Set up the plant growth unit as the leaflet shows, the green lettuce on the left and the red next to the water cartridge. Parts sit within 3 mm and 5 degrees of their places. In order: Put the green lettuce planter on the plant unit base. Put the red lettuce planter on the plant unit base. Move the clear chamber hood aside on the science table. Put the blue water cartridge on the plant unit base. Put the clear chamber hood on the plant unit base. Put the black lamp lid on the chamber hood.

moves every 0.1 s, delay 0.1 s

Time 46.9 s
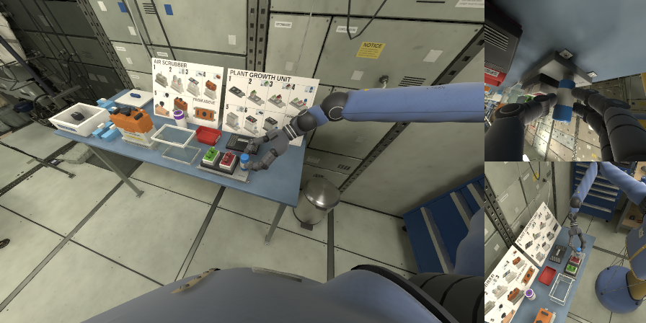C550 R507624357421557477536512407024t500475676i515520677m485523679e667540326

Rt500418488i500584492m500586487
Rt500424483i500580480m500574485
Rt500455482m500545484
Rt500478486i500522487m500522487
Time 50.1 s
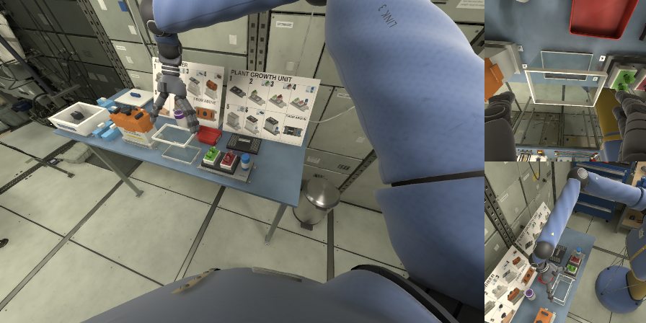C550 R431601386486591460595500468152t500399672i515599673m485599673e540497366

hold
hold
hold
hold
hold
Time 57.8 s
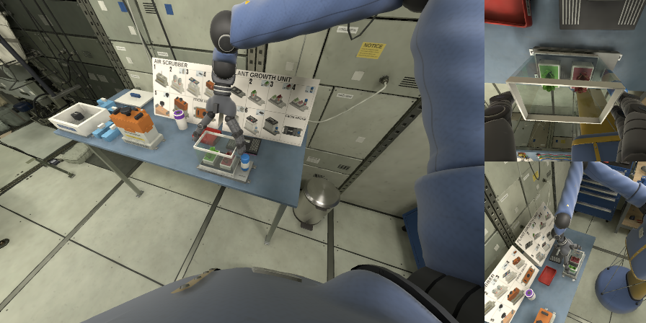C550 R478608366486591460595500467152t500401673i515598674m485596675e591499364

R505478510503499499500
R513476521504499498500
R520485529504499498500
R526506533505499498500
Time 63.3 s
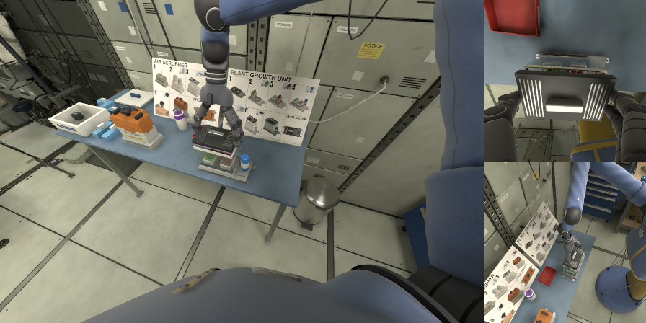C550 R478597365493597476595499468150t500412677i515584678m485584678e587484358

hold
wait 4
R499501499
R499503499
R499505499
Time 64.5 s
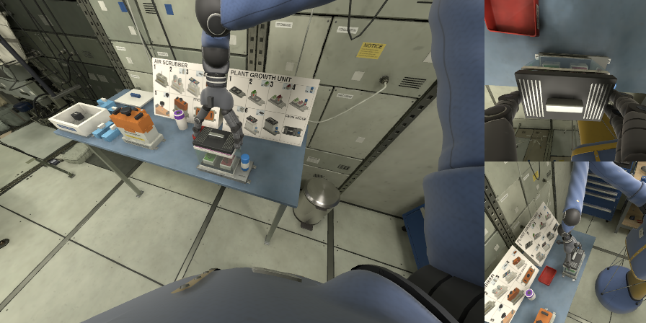C550 R478600365492597476595499468150t500412677i515584678m485584678e587486359

R499505499
R499504499
hold
Ri500480505
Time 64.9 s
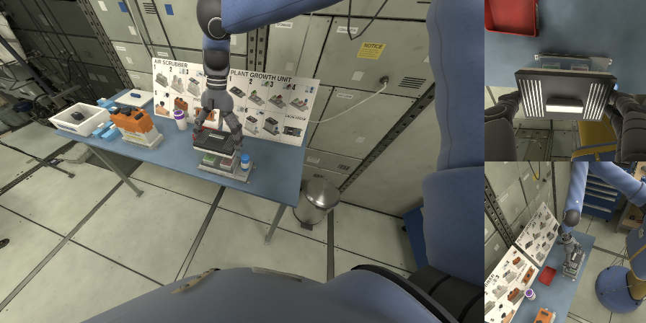C550 R478601366492597476595500468150t500412677i515584678m485584678e587487360

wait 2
R499503499t500512504i500490503m500491503
Rt500499500i500499500m500499500
Rt500498500i500501500m500501500
Rt500498500i500502500m500502500
Rt500498500i500503501m500503501
Rt500493497i500509498m500508498
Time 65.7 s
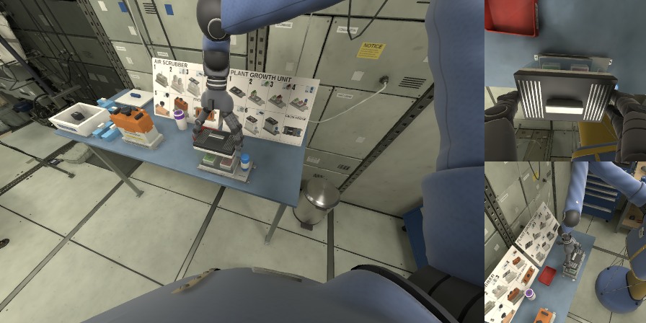C550 R478602366492597476595499468152t500408677i515588678m485587678e587487360

Rt500491495i500509497m500509497
Rt500495497i500506497
hold
Rt500501500m500501499
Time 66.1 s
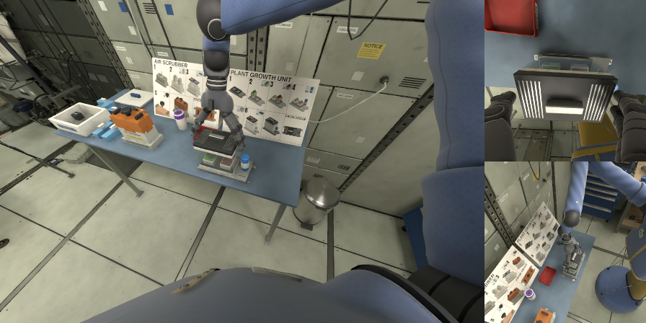C550 R478602366492597476595499468152t500401673i515596675m485596675e587487360

hold
R499493500
R500482501
R500471502
R501464503
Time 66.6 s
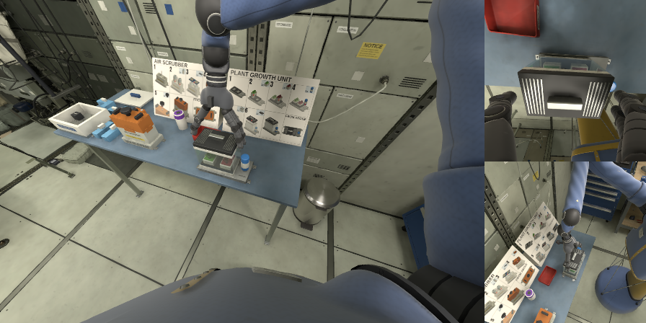C550 R478598366492597476595499468152t500402673i515597675m485597675e588485359

R500461504e502476485
R500462504500500500500e501476484
R500469503
R500477502
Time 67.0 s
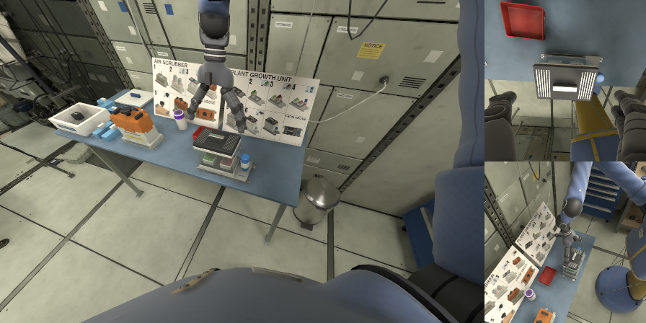C550 R478581368492597476595500467152t500402673i515597675m485597675e589475353

R500488501
hold
hold
hold
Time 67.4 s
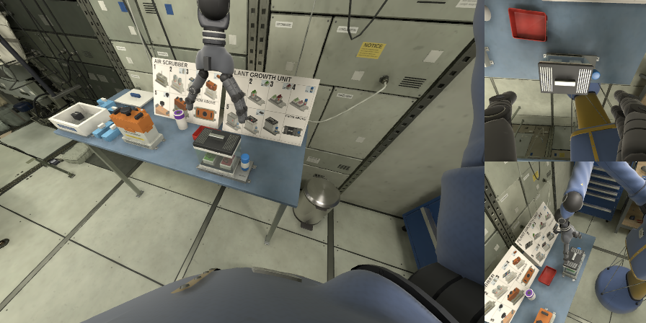C550 R479574369492597476595500468152t500402673i515597675m485597675e589472350

hold
hold
hold
hold
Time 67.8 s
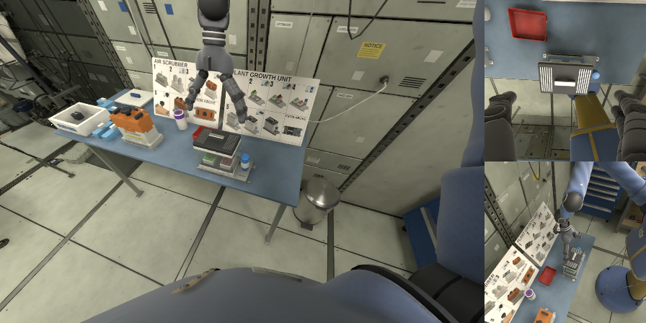C550 R479574369492597476595500468152t500402673i515597675m485597675e589472350

hold
hold
hold
hold
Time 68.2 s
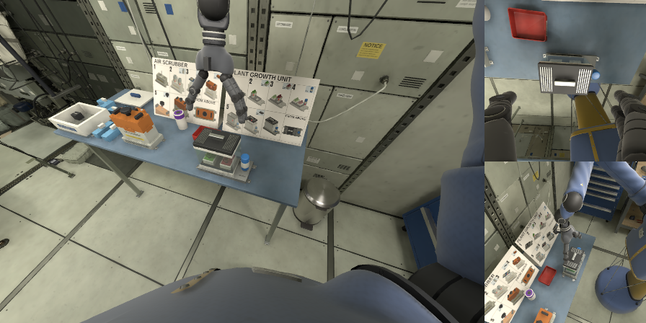C550 R479575369492597476595500468152t500402673i515597675m485597675e589472350

done
